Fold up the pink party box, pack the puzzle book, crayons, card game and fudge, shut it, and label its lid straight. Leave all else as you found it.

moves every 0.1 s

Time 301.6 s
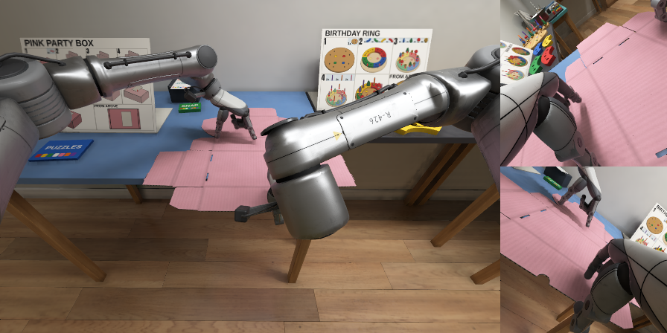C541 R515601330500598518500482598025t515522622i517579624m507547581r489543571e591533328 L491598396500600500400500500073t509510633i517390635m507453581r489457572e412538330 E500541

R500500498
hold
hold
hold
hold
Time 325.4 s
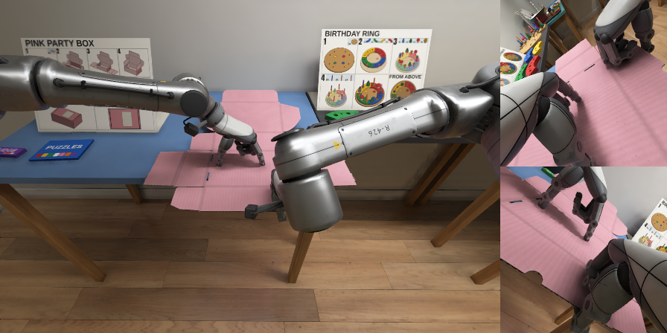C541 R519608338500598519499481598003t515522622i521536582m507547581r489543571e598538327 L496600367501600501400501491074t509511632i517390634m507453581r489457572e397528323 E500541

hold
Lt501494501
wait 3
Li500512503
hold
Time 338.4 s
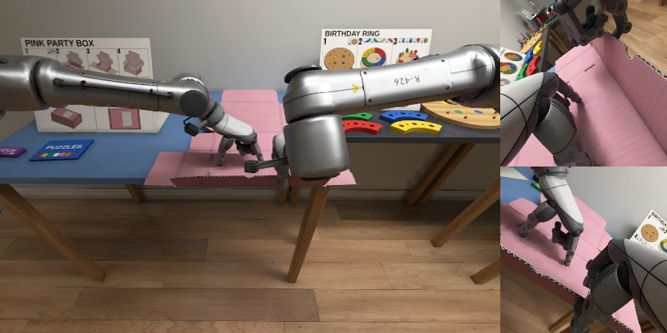C541 R519591345500598520500480598003t515522622i521536582m507547581r489543571e603527322 L496600367501600501400501491072t509510632i516391635m507453581r489457572e397528323 E500541

hold
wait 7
Li502511502
hold
hold
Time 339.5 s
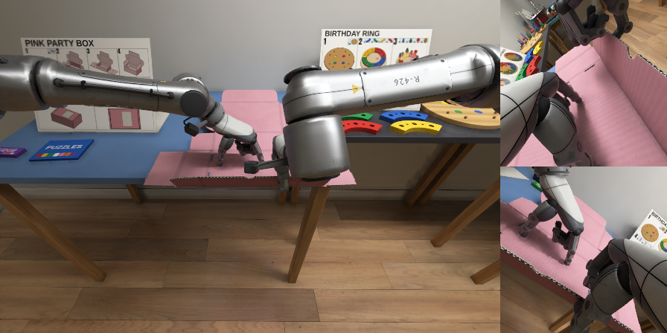C541 R519590345500598519500481598003t515522622i521536582m507547581r489543571e603527322 L496600367501600501400502491073t509510632i516391635m507453581r489457572e397528323 E500541

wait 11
Li501511503
hold
hold
hold
hold
hold
hold
hold
hold
Li502510502
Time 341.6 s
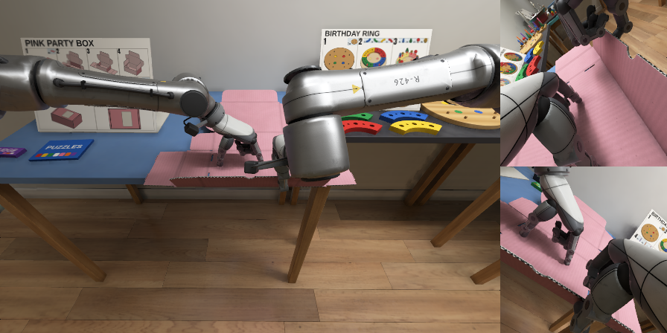C541 R519590345500598519500481598003t515522622i521536582m507547581r489543571e603527322 L496600367501600501400501491072t509510632i516391635m507453581r489457572e397528323 E500541

hold
Li501509502
Li501510502
hold
Li501511502
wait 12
Li502511503
hold
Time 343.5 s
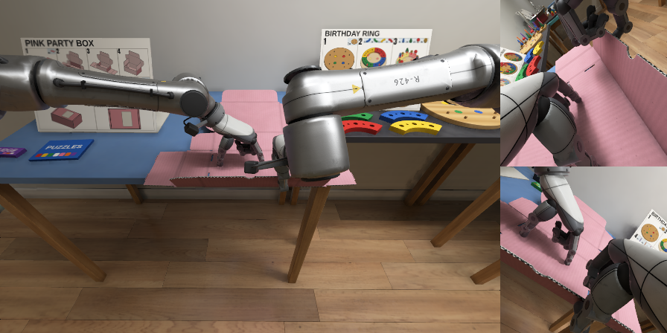C541 R519590345500598519500481598003t515522622i521536582m507547581r489543571e603527322 L496600367501600501400501491072t509510632i516391635m507453581r489457572e397528323 E500541

hold
hold
hold
hold
hold
hold
Li501511502
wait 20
L499504501499501501500
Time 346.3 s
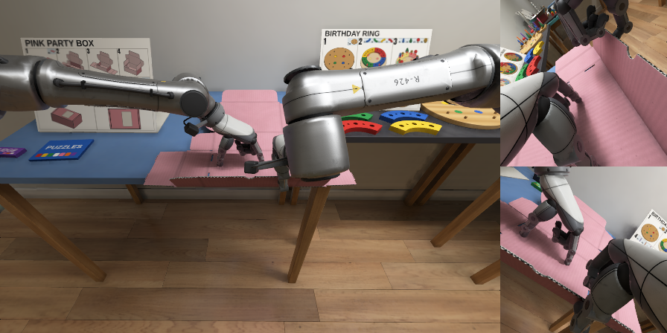C541 R519590345500598519500481598003t515522622i521536582m507547581r489543571e603527322 L496600367501600501400502491072t509510632i516391635m507453581r489457572e397528323 E500541

L499500504499502501500
L499499509499503501500
L499499513499503501500t500500501
L499501513500503501500t499503500
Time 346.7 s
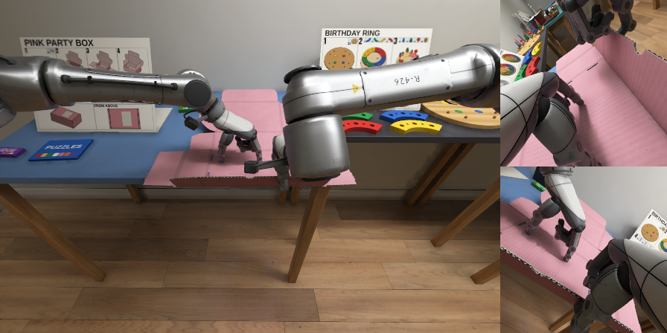C541 R519590345500598519500481598003t515522622i521536582m507547581r489543571e603526322 L496599370501600499400501495064t509506633i518399637m507453581r489457572e399531324 E500541

L499503510500503501500t499504500
L499503505
Li498502500
Li497502500
Li497501500
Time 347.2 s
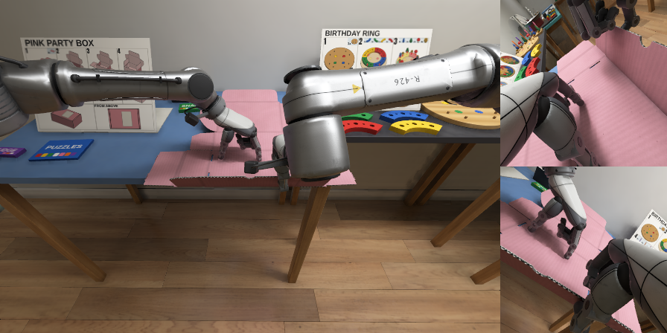C541 R519590345500598519500481598003t515522622i521536582m507547581r489543571e603526322 L496600373502600499400502498068t509510633i518399637m507453581r489457572e400533325 E500541

Li497501500
hold
Li498501500
Li498500500
L500503500
L500505501500499502500
L500507501501498502500i499499499
L500500499500500500500
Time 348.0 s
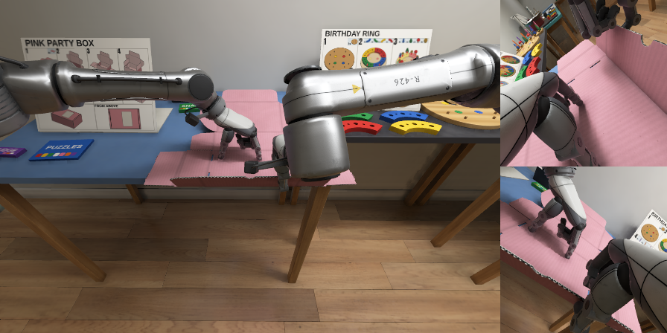C541 R519590345500598519500481598003t515522622i521536582m507547581r489543571e603527322 L496600373502600500400502497069t509510633i517398637m507453581r489457572e400533325 E500541

L500499499500500501500i498498499
Li500497500
Li501493499
L500499498500500501500i501492498
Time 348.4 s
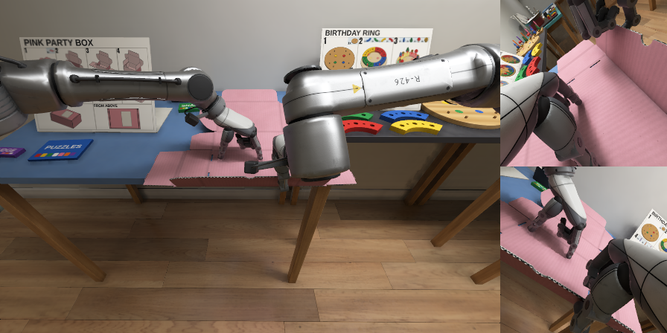C541 R519590345500598519500481598003t515522622i521536582m507547581r489543571e603526321 L496600373501600499400501497071t509510633i515394636m507453581r489457572e400533325 E500541

Li501493498
hold
hold
hold
hold
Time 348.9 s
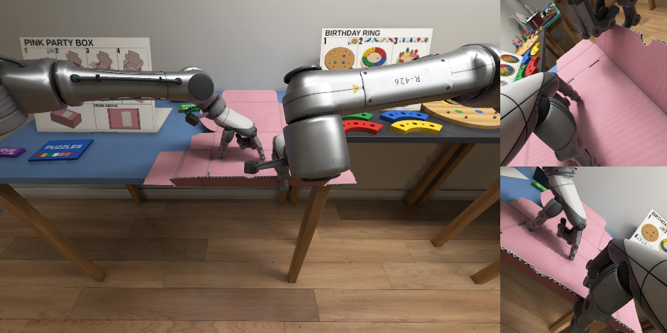C541 R519590345500598519500481598003t515522622i521536582m507547581r489543571e603526321 L496600373501600499400501498074t509510633i516387634m507453581r489457572e400533325 E500541

L500500499500499501500
L500503499
L500505499i500501500
L499507499
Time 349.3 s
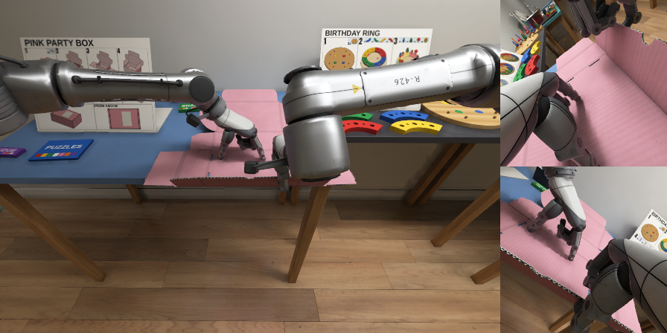C541 R519590345500598519500481598003t515522622i521536582m507547581r489543571e603526322 L496600373500600500400500497075t509511633i516387634m507453581r489457572e401533325 E500541

L499508499
hold
Lt500499500i500502501
hold
Lt500498501
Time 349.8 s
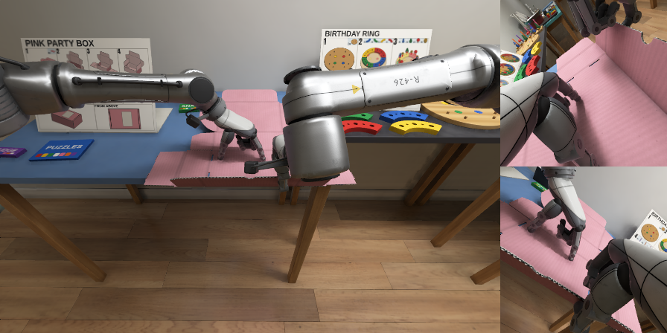C541 R519591345500598519500481598003t515522622i521536582m507547581r489543571e603527322 L496601373501600500400501497076t509511632i516387634m507453581r489457572e401533325 E500541

Li500503501
Li500504501
Lt500497501i500505502
Li501506502
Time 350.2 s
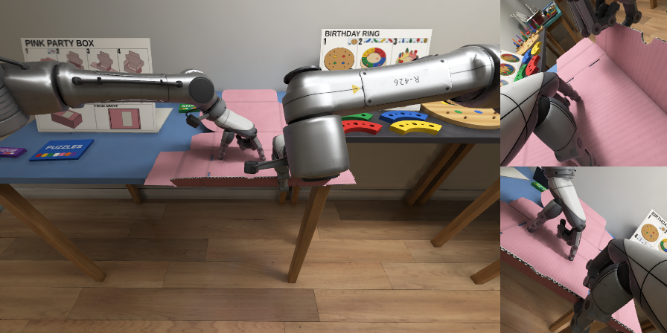C541 R519591345500598519500481598003t515522622i521536582m507547581r489543571e603527322 L496601373501600500400501497075t509511633i516387634m507453581r489457572e401533326 E500541

Li501507502
Li501508502
R500499501
R501498504 Lt500496501i500509502
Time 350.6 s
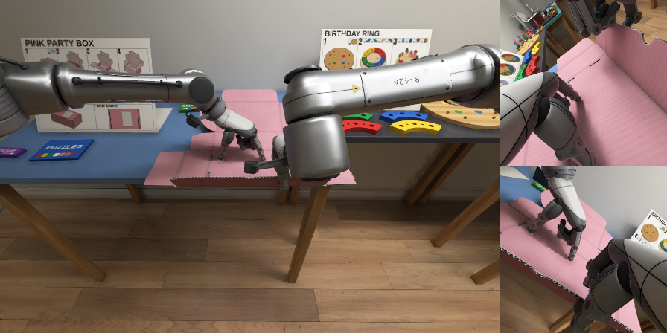C541 R519590345500598519500481598003t515522622i521536582m507547581r489543571e603527322 L496601373501600500400501497075t509511633i517388634m507453581r489457572e400533325 E500541

R501496506 Li500510502
R500496509 Li501511503
R500496511 Lt501495501i501512503
R500496513 Li501514503
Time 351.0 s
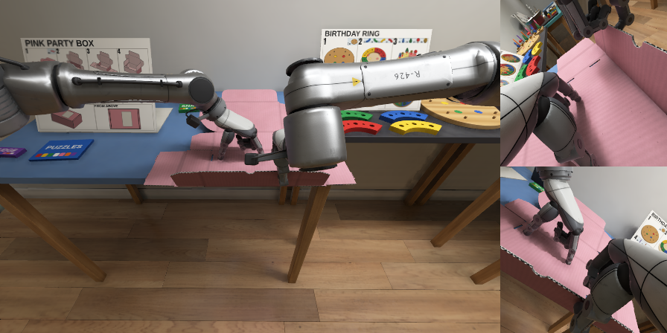C541 R519589349500598519500481598004t515521622i521536582m507547581r489543571e604526321 L496601373501600500400501497075t509512632i517388634m507453581r489457572e400533325 E500541

R500496514
R501498516 Lt501494502
R501499517500499500500 Lt501493502
R501501516 Lt501492502
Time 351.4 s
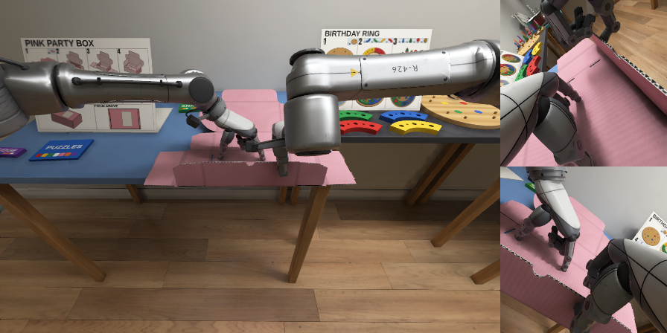C541 R519588356500598519499481598005t515520623i521536582m507547581r489543571e605527321 L496600373501600500400501496075t509512632i517389634m507453581r489457572e400533325 E500541

R501503515 Lt501493501
R500504515 Lt501494501
R500505515
R500506513
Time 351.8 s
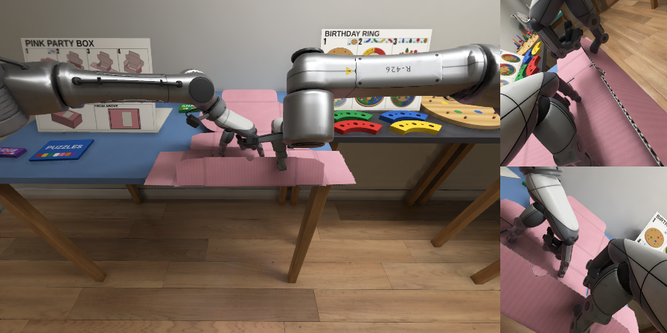C541 R520590362500598519499481598007t514518623i521536582m507547581r489543571e605529321 L496600373501600500400501497074t509511632i517389634m507453581r489457572e400533326 E500541

R500507511
R499508509
R500507507 Li500513503
R500506506
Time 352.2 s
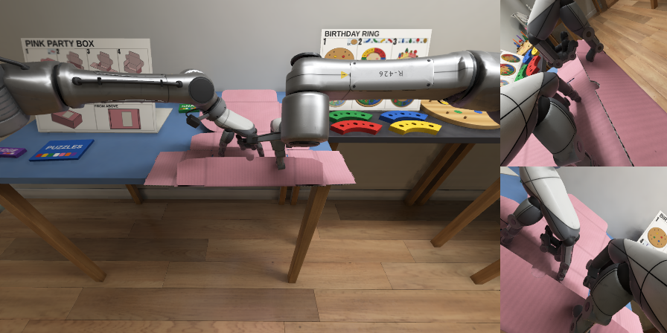C541 R519592366500598519499481598008t514517622i521536582m507547581r489543571e605531322 L496600374501600500400501497073t509510632i516389634m507453581r489457572e400533326 E500541

R501507506
Li501513503
hold
hold
Li502513503
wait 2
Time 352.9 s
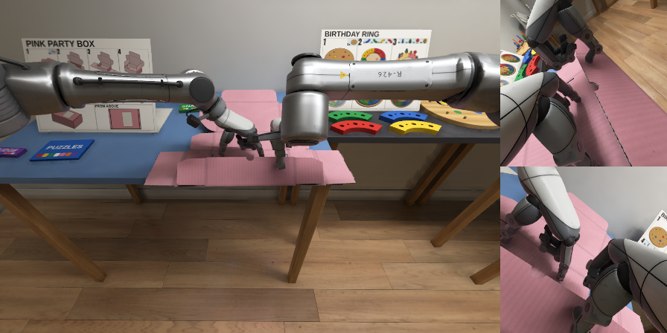C541 R520593367500598518499482598010t514516621i521536582m507547581r489543571e605531322 L496600374501600500400501496073t509510632i516389634m507453581r489457572e401534326 E500541

hold
hold
hold
hold
Li502513503
hold
hold
hold
hold
Li502513503
hold
hold
hold
hold
Li503513503
hold
hold
hold
hold
hold
Li502513503
hold
hold
hold
hold
hold
hold
hold
hold
hold
hold
hold
hold
hold
Li501513503
hold
hold
hold
hold
hold
hold
hold
Li502513503
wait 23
R499505500502501500500
R498504498
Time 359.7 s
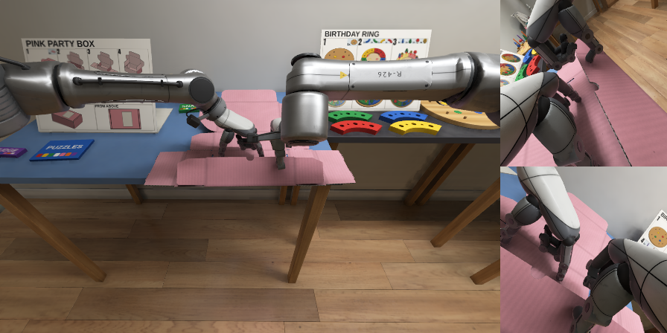C541 R520593367500598519500481598009t514516621i521536582m507547581r489543571e605531323 L496600374501600500400501496073t509510632i516390634m507453581r489457572e401533326 E500541

R497501495
R497498492
R497495487
R498493483
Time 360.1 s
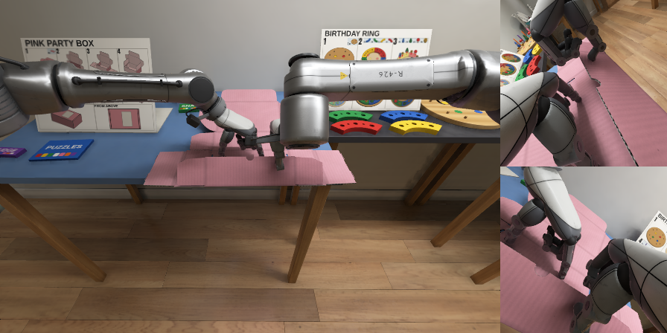C541 R519591363500598519500481598004t515521622i521536582m507547581r489543571e604530322 L496600373501600500400501496073t509510632i517390635m507453581r489457572e400533325 E500541

R499494481 L498508498
R500496479
R499498479
R498501479
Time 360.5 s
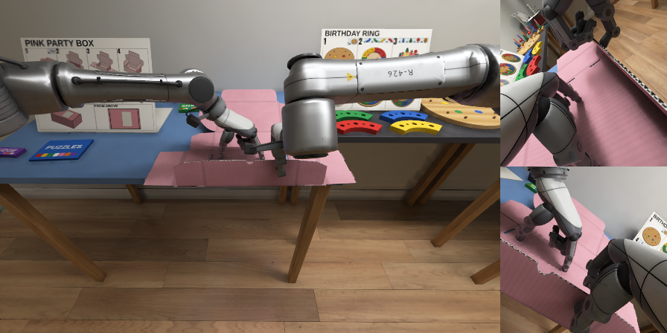C541 R518589354500598520500480598003t515522622i521536582m507547581r489543571e604528322 L496600373501600500400501496072t509510632i517390635m507453581r489457572e400533325 E500541

R499504480
R500505483 Li501512503
R501505486
R501505489
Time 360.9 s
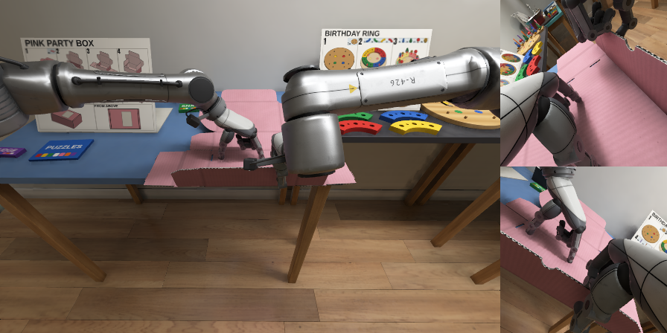C541 R518591347500598520500480598003t515522622i521536582m507547581r489543571e603528322 L496600373501600500400501496072t509510632i517390635m507453581r489457572e400533325 E500541

R500505492i500500501
R500505495i500500502
Ri500500503
hold
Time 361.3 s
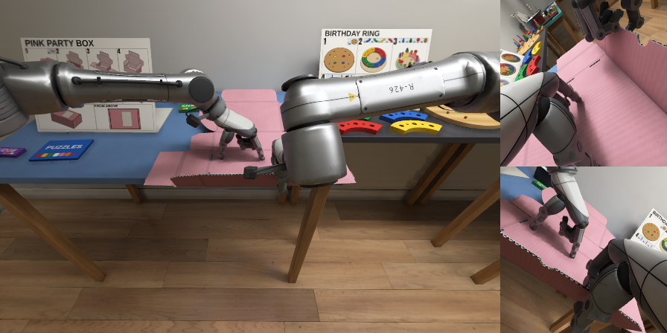C541 R519593345500598520500480598003t515522622i521536583m507547581r489543571e602529323 L496600373501600500400501496072t509510632i517390635m507453581r489457572e400533325 E500541

hold
Ri500500499
Ri501500497
hold
Ri500500499
Ri499500500
Ri498500501
hold
hold
Ri501500500
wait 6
Li501512503
hold
hold
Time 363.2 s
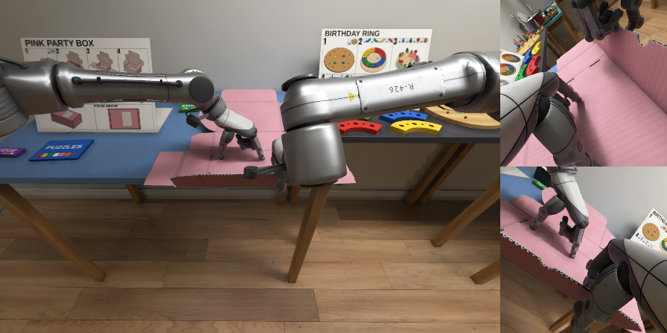C541 R519593345500598520500480598003t515522622i521536582m507547581r489543571e602529323 L496600373501600500400501496072t509510632i516390635m507453581r489457572e400533325 E500541

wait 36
Li500511502
hold
hold
Li501512503
hold
hold
hold
hold
hold
hold
hold
hold
hold
hold
hold
hold
hold
hold
hold
hold
hold
Li502512503
hold
hold
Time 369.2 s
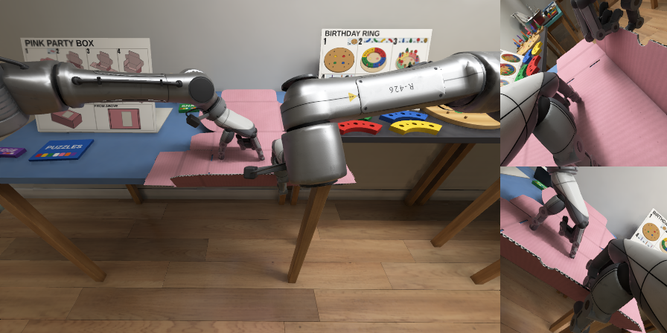C541 R519593345500598520500480598003t515522622i521536582m507547581r489543571e602529323 L496600373501600500400501496072t509510632i517390635m507453581r489457572e400533325 E500541

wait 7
Li501511502
hold
hold
Li501512503
R500498499
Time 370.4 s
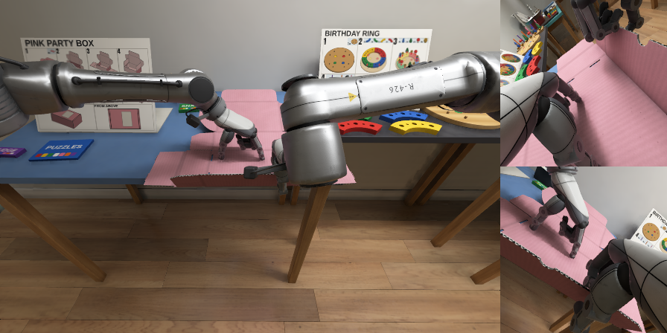C541 R519593345500598520500480598003t515522622i521536582m507547581r489543571e602529323 L496600373501600500400501496072t509510632i517390635m507453581r489457572e400533325 E500541

R499493499
R499488500
R499486501
R499485501
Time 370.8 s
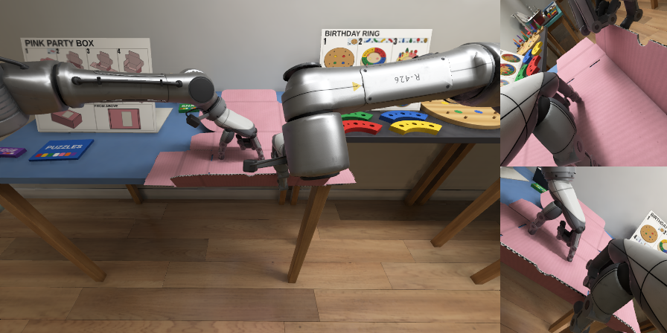C541 R518589345500598520500480598003t515522622i521536582m507547581r489543571e602526322 L496600373501600500400501496072t509510632i516390635m507453581r489457572e400533325 E500541

R500483501
R501483500
R504485498498499500500
R506486497496498500500
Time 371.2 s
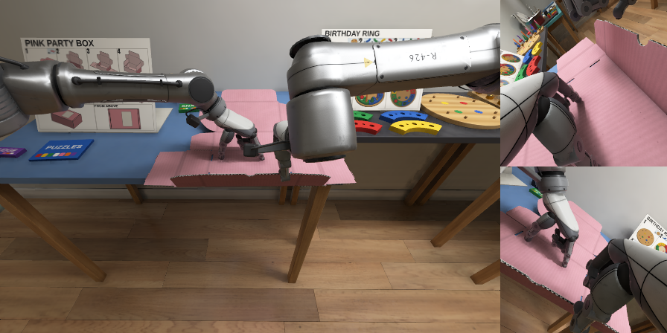C541 R519582345500598519499481598003t515522622i521536582m507547581r489543571e604522319 L496600373501600500400501496072t509510632i516390635m507453581r489457572e401533325 E500541

R509488496495498500500
R511490496494498499500
R511492496494497500500
R508495497496498500500
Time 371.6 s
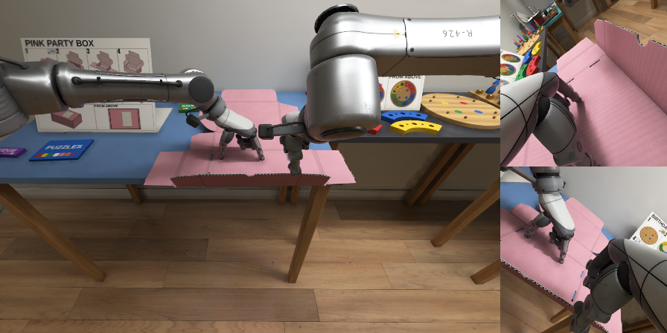C541 R523577343500599511496489599003t515522622i521536582m507547581r489543571e611520315 L496600373501600500400501496072t509510632i516391635m507453581r489457572e400533325 E500541

R504498498498499500500
L498508498
hold
hold
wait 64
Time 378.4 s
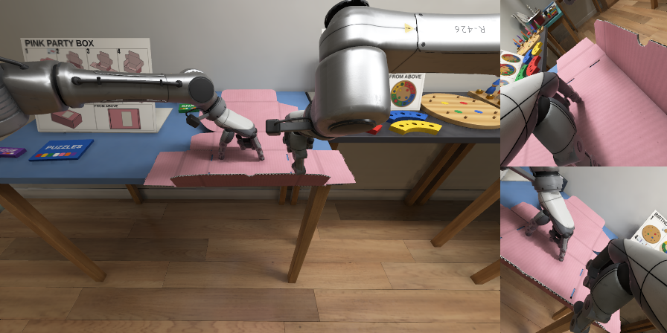C541 R524577342500600509495491599003t515522622i521536582m507547581r489543571e612520313 L496600373501600500400501497072t509509632i516391635m507453581r489457572e400533325 E500541

R494507500504502500500
R489514501507503500500
R488517502507503500500
R491518501505503500500
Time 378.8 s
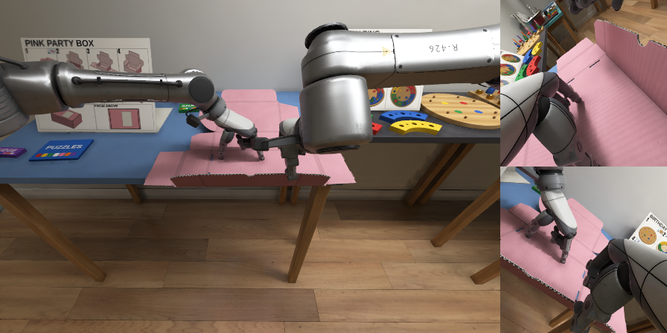C541 R521582343500599516498484599003t515522622i521536582m507547581r489543571e607522318 L496600373501600500400501497071t509509632i516391635m507453581r489457572e400533325 E500541

R494519501503501500500
R497518503
R499511510
R500503517
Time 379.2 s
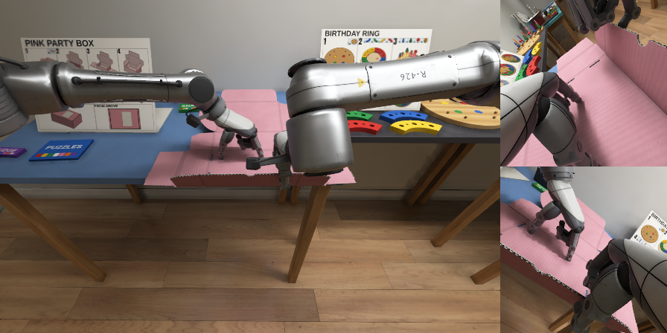C541 R519589346500598519499481598003t515522622i521536582m507547581r489543571e604526321 L496600373501600500400501496071t509509632i516391635m507453581r489457572e400533325 E500541

R501497519
R500496519
R500497519
R500499519
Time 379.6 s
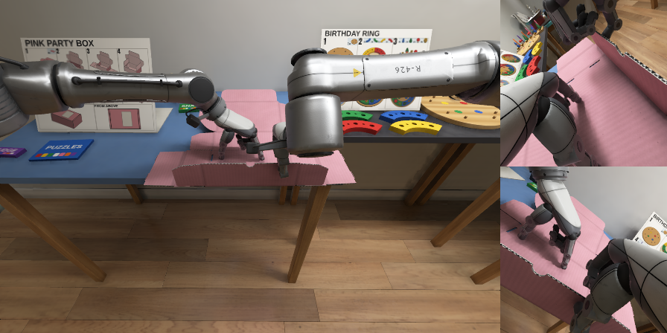C541 R520588354500598519499481598004t515521622i521536582m507547581r489543571e605527321 L496600373501600500400501497071t509509632i516391635m507453581r489457572e400533325 E500541

R500501518
R499503517
R498504516
R499505514
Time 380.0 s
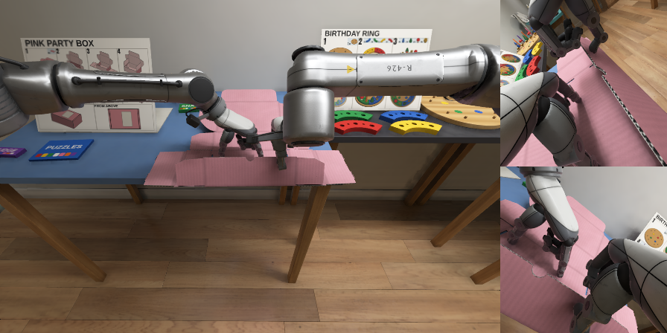C541 R519589362500598519499481598005t515520623i521536582m507547581r489543571e605529321 L496600373501600500400501497071t509509632i516391635m507453581r489457572e400533325 E500541

R500506511
R500506509
R500505507
R500504505
